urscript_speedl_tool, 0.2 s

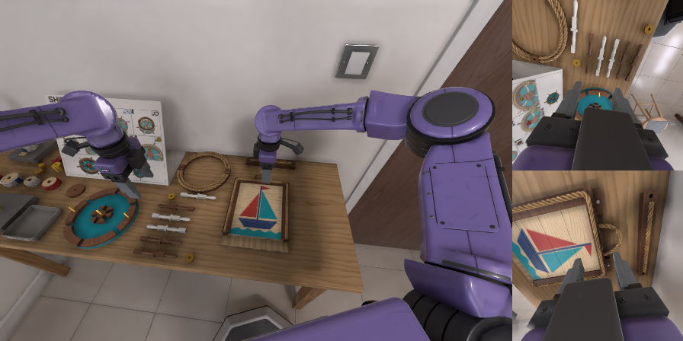R 38 508 440, 0 100 0, 13 0 99, 56. L -308 412 317, 0 100 0, -11 0 -99, 59. Base. Camera 594, 0 75 66, 100 0 0

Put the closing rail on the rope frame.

speedl(in_tool([-0.004, 0.043, 0.002, 0.00, 0.00, 0.00]), a=5) # right
rq_move(102) # right
speedl(in_tool([0.000, 0.000, 0.000, 0.00, 0.00, 0.00]), a=5) # left
rq_move(95) # left
set_base([0.000, 0.000, 0.00])
